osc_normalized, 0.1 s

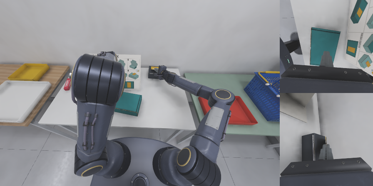R 756 -67 124, 81 46 -36, 40 0 92, 0. L 448 201 198, 0 0 -100, 100 -6 0, 0. Base. Camera 47 7 708, 59 6 -80, 10 -99 0

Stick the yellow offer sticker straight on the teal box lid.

[0.000, 0.000, 0.000, 0.000, 0.000, 0.000, 0.99, 0.000, 0.000, 0.000, 0.000, 0.000, 0.000, 1.00, 0.000, 0.000, 0.000]
